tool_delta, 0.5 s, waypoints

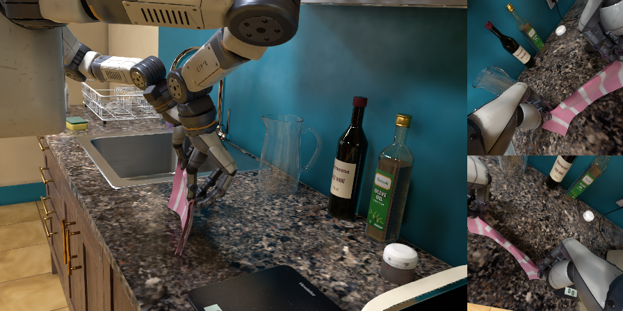R -45 329 754, -35 93 -8, 89 36 30, 0, tips 15 36 124, 21 48 125, 4 45 124, -13 47 122, -27 49 110. L -84 331 935, -7 100 -2, -99 -7 -9, 0, tips 15 -41 124, 22 -51 126, 5 -50 126, -12 -47 122, -27 -49 110. Camera 466, 2 31 95, 100 -7 0

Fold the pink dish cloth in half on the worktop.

R492569529502501500500t505538479i497477488m501491494r500500500l500500500 L493442548481503500500t507459476i496524488m500513493r500499500l500500500
